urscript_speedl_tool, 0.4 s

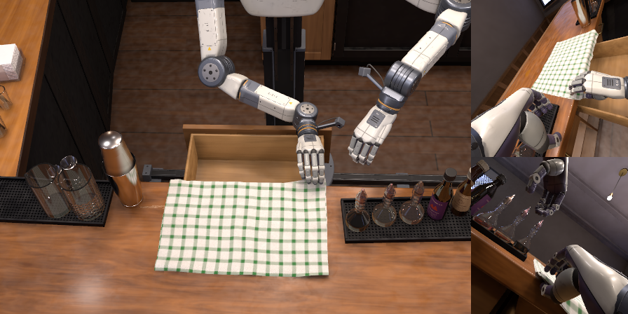R 139 1389 982, 2 56 -83, 2 -83 -56, 23, tips 15 27 124, 21 64 125, 4 66 125, -12 62 122, -27 66 109. L 256 1265 989, 0 100 0, 71 0 70, 48, tips 15 -15 124, 21 -78 125, 4 -78 125, -12 -78 122, -28 -81 109. Base. Camera 2453, -5 79 61, 100 7 0

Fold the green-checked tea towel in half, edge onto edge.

speedl(in_tool([0.000, -0.014, -0.001, 0.00, 0.00, 0.00]), a=5) # right
rq_move(227) # right
set_thumb([0.000, 0.014, 0.000]) # right
set_index([0.000, -0.015, 0.000]) # right
set_middle([0.000, -0.012, 0.000]) # right
set_ring([0.000, -0.018, 0.000]) # right
set_little([0.001, -0.016, 0.000]) # right
speedl(in_tool([0.000, 0.000, 0.000, 0.00, 0.00, 0.00]), a=5) # left
rq_move(127) # left
set_thumb([0.000, 0.000, 0.000]) # left
set_index([0.000, 0.000, 0.000]) # left
set_middle([0.000, 0.000, 0.000]) # left
set_ring([0.000, 0.000, 0.000]) # left
set_little([0.000, 0.000, 0.000]) # left
set_base([0.000, 0.000, 0.000])
